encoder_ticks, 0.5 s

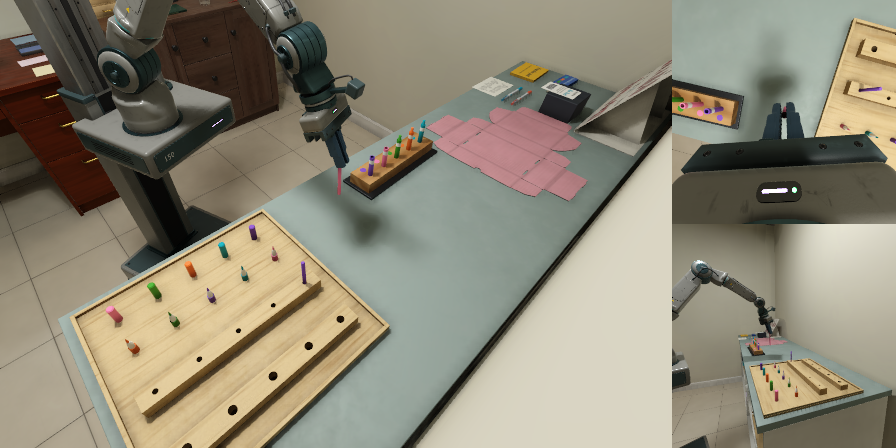R joints -16 33 -26 92 26 38 -22, 685 -28 211, 38 0 -93, 0 -100 0, 6. Torso joints 518. Camera 942 -566 657, -30 61 -73, 89 46 2
1871,2424,1749,3094,2344,2480,1796,6,518

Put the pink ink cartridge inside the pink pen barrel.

1777,2446,1797,3020,2300,2515,1830,0,518
